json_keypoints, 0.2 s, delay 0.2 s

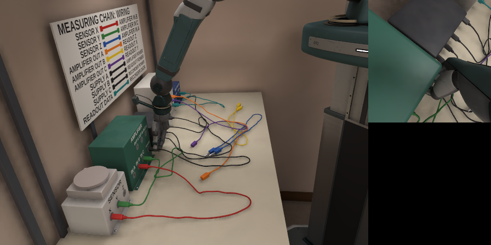R 525 -355 46, 44 41 -80, -46 -66 -60, 6, tips 16 38 124, 24 60 126, 7 58 124. Base. Camera 751 503 567, -34 -83 -44, -91 41 -9
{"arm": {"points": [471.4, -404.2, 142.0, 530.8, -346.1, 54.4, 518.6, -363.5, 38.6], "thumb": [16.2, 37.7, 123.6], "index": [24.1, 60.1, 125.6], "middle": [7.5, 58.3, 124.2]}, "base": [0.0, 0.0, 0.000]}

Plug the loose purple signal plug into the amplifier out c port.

{"arm": {"points": [472.2, -405.0, 142.5, 530.4, -349.3, 53.0, 521.4, -362.6, 41.1], "thumb": [20.4, 72.7, 104.6], "index": [20.6, 39.4, 117.6], "middle": [4.8, 40.4, 115.5]}}
